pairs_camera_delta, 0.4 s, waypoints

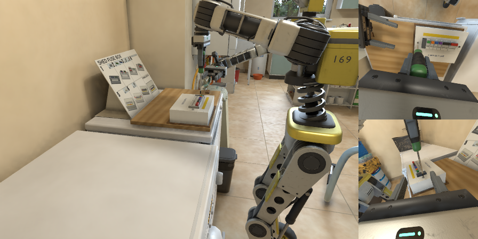R 153 -212 1204, -44 48 -76, -90 -17 41, 60. L 102 -262 1094, 1 92 40, -36 37 -86, 29. Base. Camera 1277, -1 -92 -39

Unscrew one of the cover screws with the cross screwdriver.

R: position x=+0 y=+0 z=+0 | L: position x=+0 y=+5 z=+2 rotation rx=+0.1 ry=+7.4 rz=+3.1 grip=-10 | base forward=+0 left=+0 turn_left=+0.0
